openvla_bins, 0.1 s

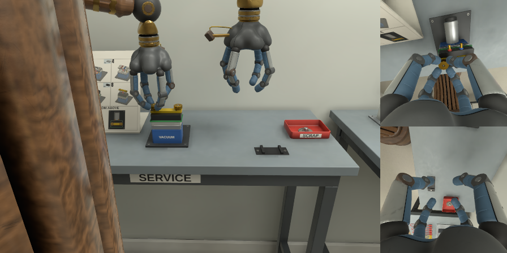R 166 -131 885, 2 90 43, 67 -33 67, 70, tips 0 -45 179, 44 0 179, 0 45 179, -45 0 179. L -115 -74 927, 2 90 43, 84 -25 49, 25, tips 0 22 179, 23 0 178, -1 -22 178, -22 1 179. Base. Camera 465, -2 -90 -43

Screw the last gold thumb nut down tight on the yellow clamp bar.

128 128 128 128 128 128 91 128 128 128 128 128 128 128 128 128 128 128 128 128 128 128 128 119 124 35 128 129 128 129 128 128 128 127 128 127 128 128 128 128 128
